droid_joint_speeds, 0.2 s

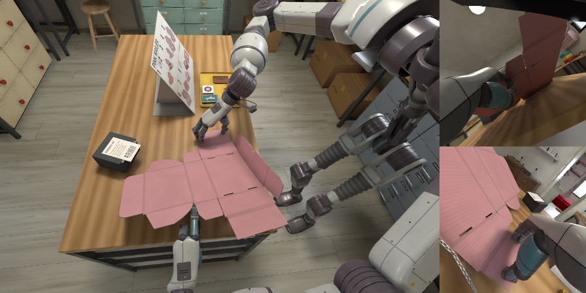R joints 70 66 -67 128 33 -65 61, 598 -235 843, 0 0 -100, 99 13 0, 79, tips 21 8 153, 30 108 155, 6 109 154. L joints 73 27 -40 53 134 -91 -94, 774 123 881, -16 -76 -63, 12 62 -78, 0, tips 44 -96 117, 40 -136 150, 8 -50 80. Torso joints 458. Base. Camera 774 295 1574, -21 -52 -83, -96 29 6

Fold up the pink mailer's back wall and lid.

[0.00, 0.00, 0.00, 0.00, 0.00, 0.00, 0.00, 0.32, 0.000, 0.000, 0.000, 0.000, 0.000, 0.000, 0.000, 0.000, 0.000, -0.05, -0.01, -0.01, -0.06, -0.08, -0.06, -0.13, 1.00, 0.000, 0.000, 0.000, 0.000, 0.000, 0.000, 0.000, 0.000, 0.000, 0.000, 0.000, 0.000, 0.00]
